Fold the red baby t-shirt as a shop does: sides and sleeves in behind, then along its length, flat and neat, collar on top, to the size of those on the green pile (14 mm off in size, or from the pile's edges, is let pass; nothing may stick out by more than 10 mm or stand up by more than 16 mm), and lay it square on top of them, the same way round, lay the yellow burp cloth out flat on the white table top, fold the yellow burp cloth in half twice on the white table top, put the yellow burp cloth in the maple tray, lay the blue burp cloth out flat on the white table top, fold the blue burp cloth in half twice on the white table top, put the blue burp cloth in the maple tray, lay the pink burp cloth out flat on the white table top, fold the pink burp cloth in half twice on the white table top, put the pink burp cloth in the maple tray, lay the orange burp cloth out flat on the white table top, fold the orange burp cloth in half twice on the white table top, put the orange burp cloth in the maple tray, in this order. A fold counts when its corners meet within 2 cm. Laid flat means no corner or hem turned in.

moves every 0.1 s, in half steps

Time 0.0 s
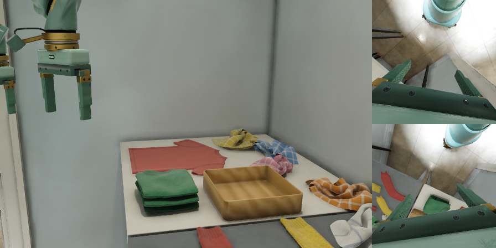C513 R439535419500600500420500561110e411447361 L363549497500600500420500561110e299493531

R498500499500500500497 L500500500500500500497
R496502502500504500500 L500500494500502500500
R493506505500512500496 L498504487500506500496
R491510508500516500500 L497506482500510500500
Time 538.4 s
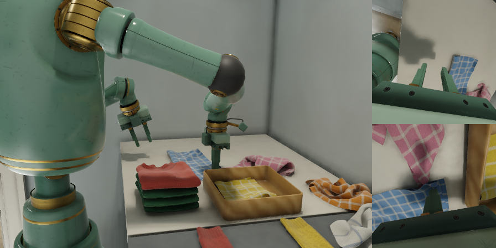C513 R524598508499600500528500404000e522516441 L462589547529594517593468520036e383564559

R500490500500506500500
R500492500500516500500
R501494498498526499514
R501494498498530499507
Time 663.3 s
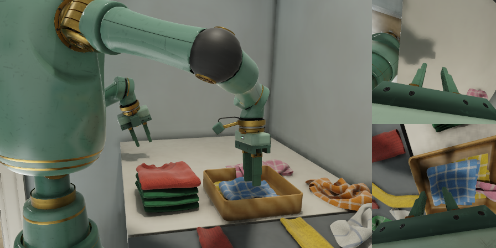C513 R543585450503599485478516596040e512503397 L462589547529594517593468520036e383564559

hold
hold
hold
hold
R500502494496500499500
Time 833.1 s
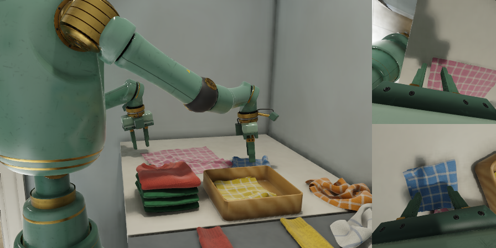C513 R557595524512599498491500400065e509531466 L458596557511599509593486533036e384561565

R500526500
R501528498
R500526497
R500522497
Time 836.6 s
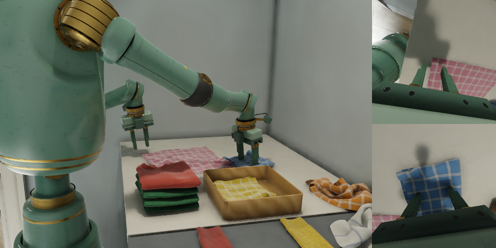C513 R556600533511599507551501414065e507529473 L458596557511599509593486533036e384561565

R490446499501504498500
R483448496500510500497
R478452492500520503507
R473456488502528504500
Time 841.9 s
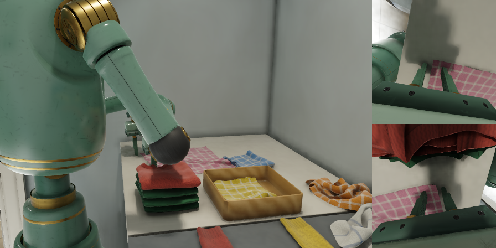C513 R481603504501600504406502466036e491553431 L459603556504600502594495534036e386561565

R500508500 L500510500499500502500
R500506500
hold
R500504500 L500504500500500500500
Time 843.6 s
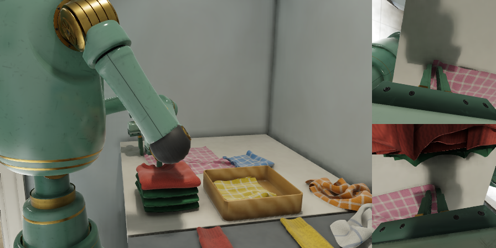C513 R483603505501600504406503466014e491553431 L461603557504600502594496534013e389561565

R506502502500500500496 L506502502500500500496
R507502501
R507504501500500500497 L504502501500500500497
L506502502
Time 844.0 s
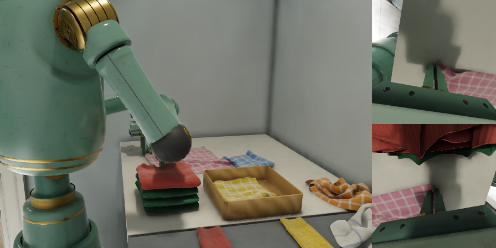C513 R484603506501600504406503465007e492553432 L462603557504600502594496534005e390560565

R504504501 L503504503500500500495
hold
R503504500 L500502500
hold
R501504498500500500490
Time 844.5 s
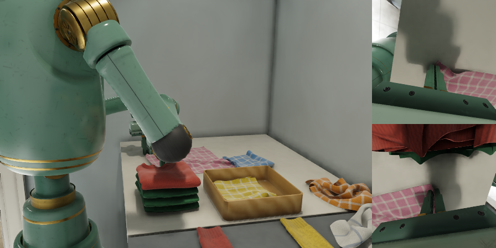C513 R484602506501600504406503465006e492553432 L463603558504600502594496534002e390560566

R501502498 L500504500
hold
hold
L500502500
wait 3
R503490500500502500500 L502488501504500495500
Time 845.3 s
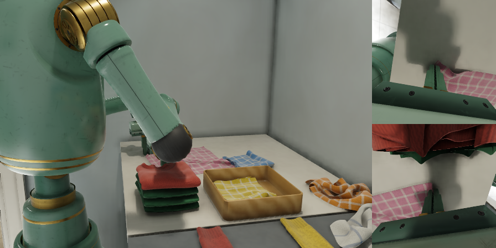C513 R485602506501600505406503465002e492553432 L463603557504600502594496534002e390560566

R507474501501502498500 L506472502509500492500
R512464502501500496500 L509462505511500491500
R515460504502500494500 L512458505512500489500
R519460506502500494500 L518458507513500488500
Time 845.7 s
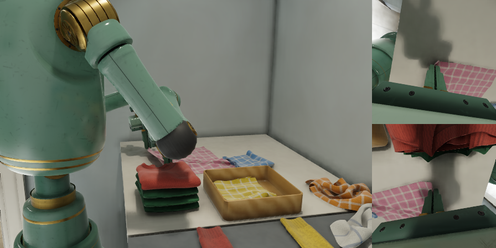C513 R487595507504600506406506466002e495551432 L465596558511599509593486533002e390560566

R525460505502502494500 L525458508513500488500
R528462508502502494500 L530460507512498486500
R532464511502500494500 L535462508509498486500
R538466514502500494500 L544464513506500490500
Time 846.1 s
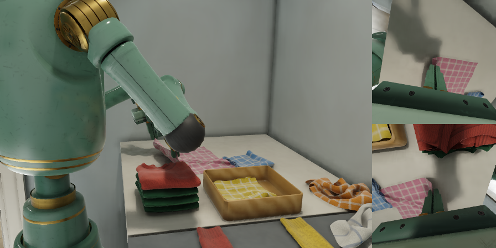C513 R493587509508599508406511467002e500547434 L471587560521596517591474533002e394559566

R545468517502500491500 L553466518505502488500
R554472520502500491500e514488514 L560470519502500488500
R556476521504500493500 L561476520502500488500
R553482521504500493500 L560484519502502488500
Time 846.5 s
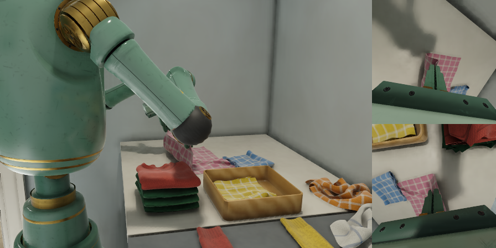C513 R503581512513599510407515467002e504544437 L482581564527594519589468532002e403555569

R550490521503500490500 L557490517502502488500
R547500519503500490500 L554500517502502488500
R545508517504500493500 L553510518501502490500
R544516516504500493500 L548516517499502492500
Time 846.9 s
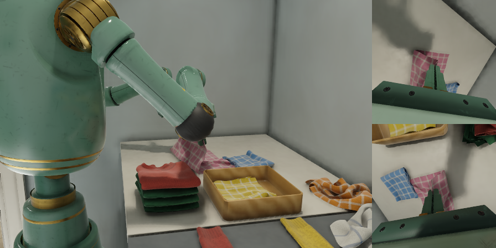C513 R515580517519597512408522467002e505543440 L497580568535592520587460530002e410551571

R540520515504500493500 L545520515499502492500
R537522513504500493500 L541524514499502492500
R534524513502500494500 L537526513499502492500
R529524512502500494500 L532524511499500492500
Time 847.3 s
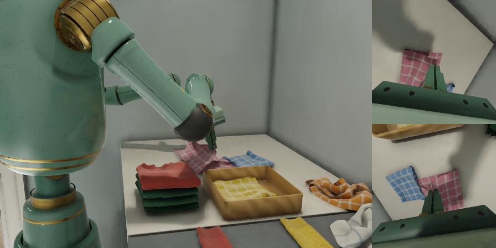C513 R524585520524596513409527468002e504543442 L506585571540590519585456530002e414548572

R523522509 L526522506500500494500
R513514503503500497500 L513514503
hold
L498500499
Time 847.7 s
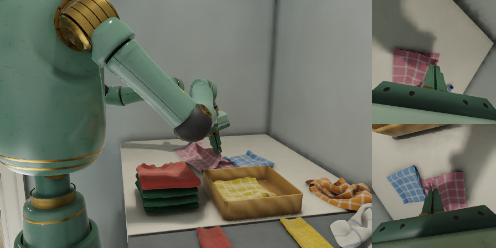C513 R528589521526596515410529468002e504544442 L510588573542589519584454530002e416547572

hold
hold
L500500500
R504500501499500502500 L503500503498500499500
R512504505498500506500 L510502506
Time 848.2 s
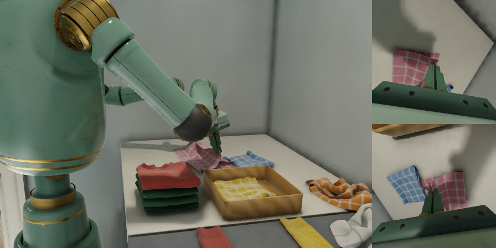C513 R528589521525596514410529468002e504543442 L510589573542589519584454530002e416547572

R519508508495500512500 L518506510498502499500
R522512508496500515500 L521508510497502497500
R522512508496498515500 L519512511
R520514507494498516500 L518514510498502496500
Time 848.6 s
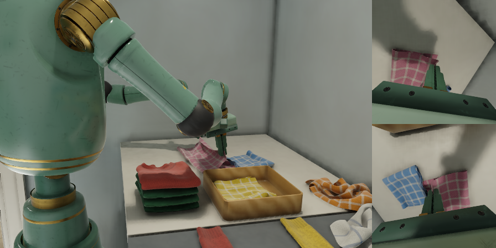C513 R532591523516598511408519467002e505541448 L514590575543589517584454530002e419545572

R519516506494500516500 L518516507
R515518504493500515500 L516518506
R509520502493500515500 L512518505500500500500
R507518501495500512500 L506518502
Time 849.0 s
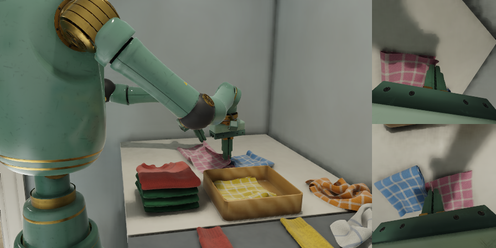C513 R536596524502600506406504466002e506539455 L518595577544588516583453530002e422543571

R503512500498500509500 L503514500
R500504500 L501506498
hold
hold
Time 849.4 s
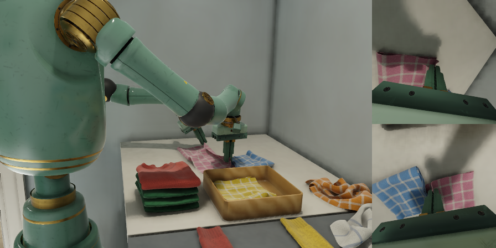C513 R537597524498600505406500466002e506539457 L519597576544588516583453530002e423543570

hold
R500496497499500504500 L499500504
R502494494497500510500 L498500509
R505494494495500512500 L497498510
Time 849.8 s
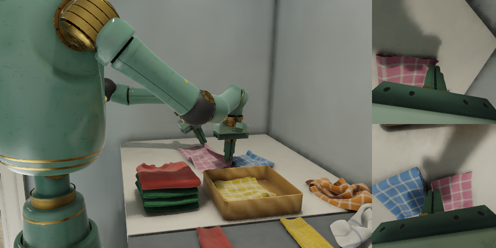C513 R537597524494600503406495466002e507538458 L519597578544588515583453530002e423543571

R504494495495502512500 L497498510500498500500
hold
R501498496
hold
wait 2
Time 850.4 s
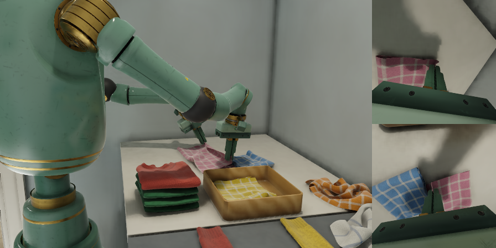C513 R537596524489599503406491467002e507536460 L519597578544588515583453530002e422543571

R498508493498498496500 L497504503502500501500
R494514492501498490500 L499510502
R492516494500500487500 L498512499
R494514495500500487500 L498510499
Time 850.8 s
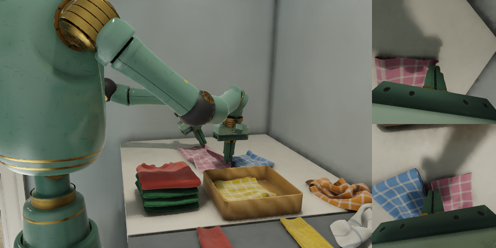C513 R536598523494600503406495466002e506538457 L519599578544589515583454530002e423543570

R495508496 L497506500
R497502497500500497500 L499502502
hold
hold
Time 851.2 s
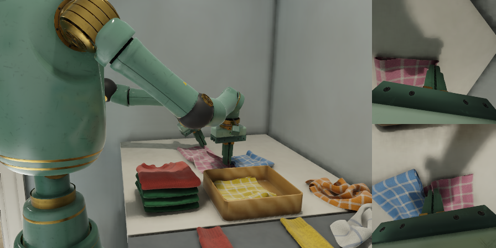C513 R535599523498600504406500466002e506539456 L519600578543589515583454530002e423543570

R501500498501500496514 L500498500502500501514
R503500500504500493508 L502496501502500501508
R502498501505500491500 L504496498
R503496503503500490507 L506496500500500500507
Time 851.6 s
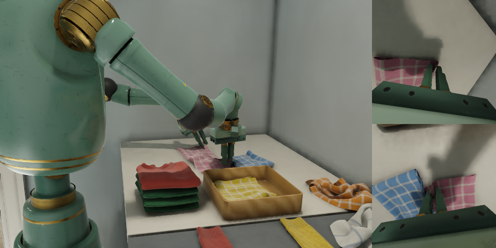C513 R536599523503600506406505466010e505540454 L519600578543589516584454530010e424542570

R504498501505500488500 L506496500
R505498504505500488500 L507496501
R505498504505500488500 L507496501
R506496502506500487500 L507498501
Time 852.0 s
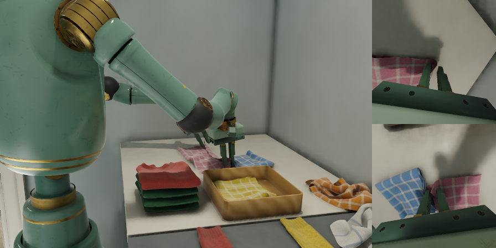C513 R537599524512599509407514466017e505541452 L521599578543589516584454530017e426541569

R509496502506500484500 L507500501
R510498501506500484500 L507498501
R509498502506500487500 L509498502
R509496505505500488500 L510498503
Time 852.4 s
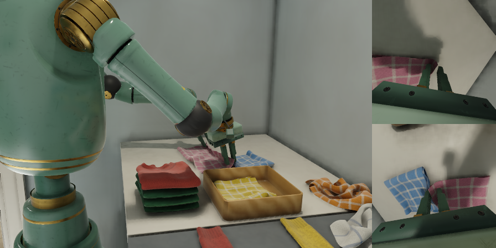C513 R539598525523596514409526467017e504543448 L523599578543589516584454530017e428539568

R512496505502500491500 L510500503
R513496503 L510498503
R512494505 L507496504
R512492505 L506492502
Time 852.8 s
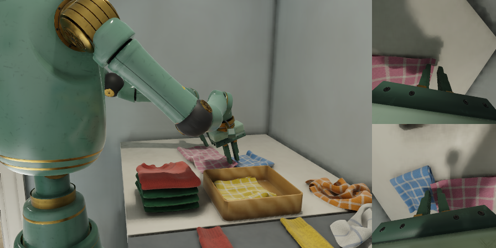C513 R542598525527595514410530467017e505542449 L525599579543589516584454530017e430537567

R507482504 L504482501
R503472503 L502470501
R502464501 L500458503
R502460501500500500507 L499452502501498498506
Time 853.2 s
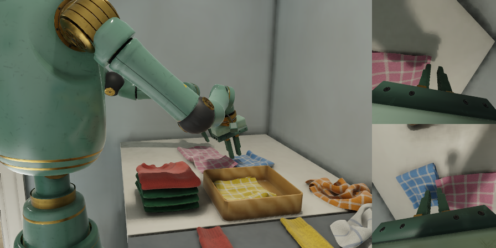C513 R543592526527595514410530467017e506540450 L526593580543589516584454530017e430537569

R498464499500500503500 L496456499
R493470499499500504511 L488464495500500500504
R484472497498500506500 L475468495500500500500
R474474496498500506500 L466470497
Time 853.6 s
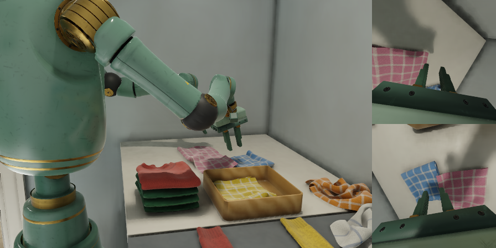C513 R542585526524596514410527467028e508539449 L523584579544588517583453530027e427538572

R467476496498500506500 L458472494
R465480494498500506500 L452476491501498498500
R464484493498500506500 L448480490
R463486495498500506508 L448482490500500500509
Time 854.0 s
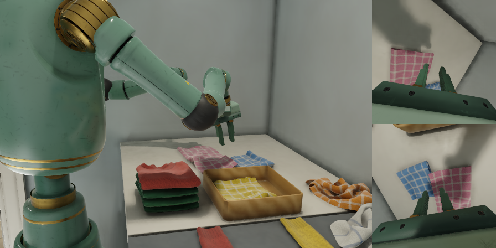C513 R536581525520597513409524467028e508539448 L514579578545588518582452531027e418544575

R465488494496500505500 L451484490
R470490495497500503500 L457488492
R484492497 L473494495
R494498498
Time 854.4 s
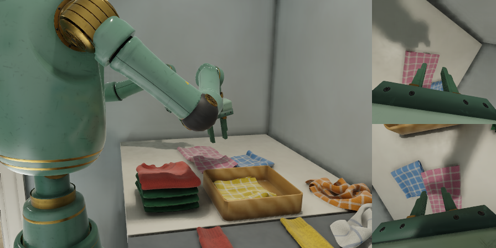C513 R528578524518598511408521466036e508539448 L504575576545588518582452530036e411547577

hold
R500500500
L500500500498498499500
R500498500499494502500e497504503 L502500501496494499500
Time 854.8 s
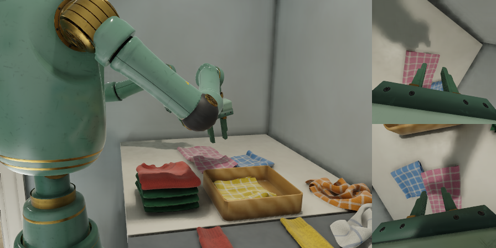C513 R528579524518598511408520466036e508539448 L504576576545588517582452531036e411547576

R503500500497488500500 L504502501496488499500
R504500498497484500500 L506504502494486498500
R504500498496482502500 L509504502491484498500
R505502497494480500500 L509504502490482497500
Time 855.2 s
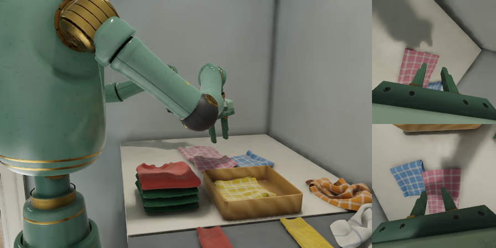C513 R529579524515598511412518456036e508539448 L506577577544588517578453542036e412548575

R505504497494478500500 L507506504490480497500
R505504497494476500500 L507506504490478497500
R505502497494476500500 L509506502488478498500
R505504494494474500500 L510508503488478498500
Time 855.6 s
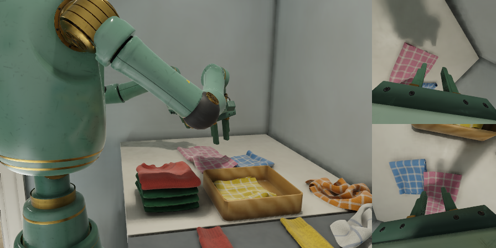C513 R531580523513599509422516440036e509537449 L508578577543589517569456558036e414548572

R506504492494474500500 L512508505488476495500
R507504495494472500500 L510508503487474497500
R507504495494472500500 L510508503487474497500
R508506496493472499500 L512510502487474497500
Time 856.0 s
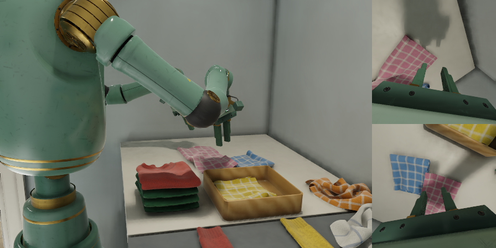C513 R532581522511599507435513426036e509537449 L510580578542589516557461572036e417548569

R508506496493470499496 L512512502485474496500
R507508495493470502500 L513510503485472496500
R507508495493470502500 L513512503487472497500
R508508496494468500500 L513512503487472497500
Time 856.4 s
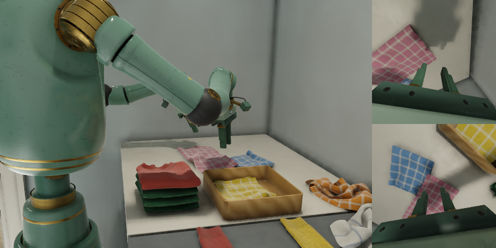C513 R534583521509600504456507410032e510536450 L513583579541590515536469588036e420547566

R507508498497468500500 L512512505488472498500
R507510498497470500500 L513514503488472498500
R508510496497470500500 L514514502488472498500
R508510496499470502500 L514514502488474498500
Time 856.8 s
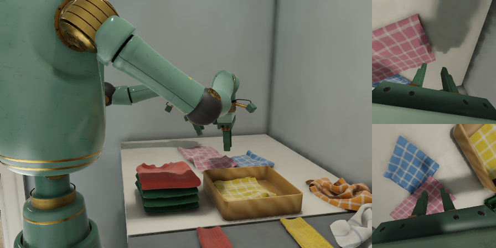C513 R536585521508600503479504402032e510536450 L516587580538591515516478596036e424545563

R508512496497472503500 L512514502488474498500
R507514498496472502500 L512514502488474498500
R506512500499472502500 L513514503488474498500
R505512497499474502500 L513514503490476499500
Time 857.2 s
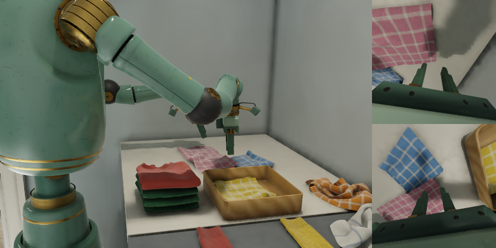C513 R538588520505600502501502400032e510536451 L520590580536592514496487599036e428543561

R507514495497474500500 L512514502490476499500
R506512500499476502500 L510512503490478499500
R506510500499478502500 L507514504491480498500
R506510500497480500500 L507512504493480499500
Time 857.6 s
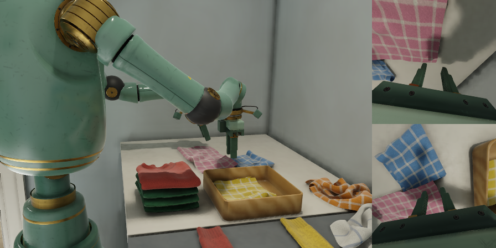C513 R539591520503600502520501402032e510536452 L522594581534593513479494598036e432539560

R504510498498480499497 L507510501493482499497
R504508498500482500500 L507508501493486499500
R503506497499486502500 L506508500494488500500
L503504500497492500500
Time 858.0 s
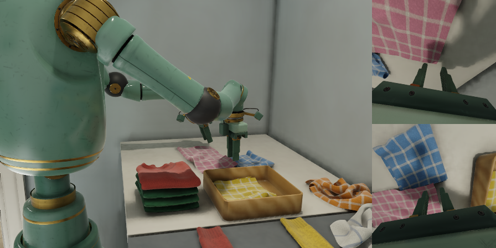C513 R540593520503600501533500406029e510535453 L524596581533594512467499594033e436536559

R500500500500498500500
hold
hold
hold
hold
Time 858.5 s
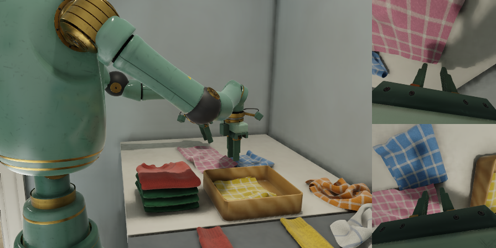C513 R541593520503600501534500406029e510535453 L524596581533594512466500594033e436535559

R497506500 L500504500500500497500
R496516499 L500510500501500496500
R494524498 L499516502501500496500
R494530498 L500518500502500494500
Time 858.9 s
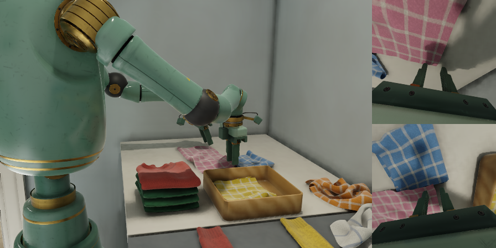C513 R540598519503600501534500406029e509537453 L524599582535593513466500594033e435536559

R494532498502500501500 L500520500502500494500
R494528498 L499518502502500494500
R496518499 L500512503
R498510499500500500500 L502506501
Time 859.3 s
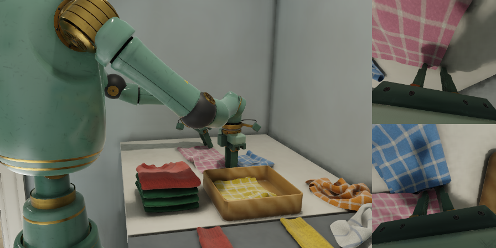C513 R539603519502600501534500406029e507538454 L524602582539591514466500594033e434538559

hold
L498504499500500500500
R500504500 L497504500
hold
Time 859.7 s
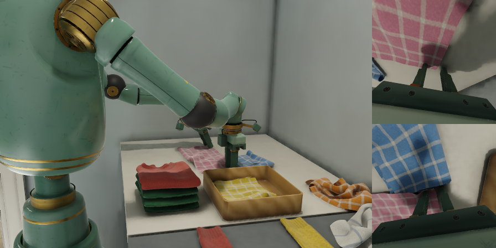C513 R539603519502600502534501406029e507538454 L524602582539591514466500594033e433538559

R498502499
hold
L498504499502500501495
L500504497
R500502500500500500495 L501504496499500502495
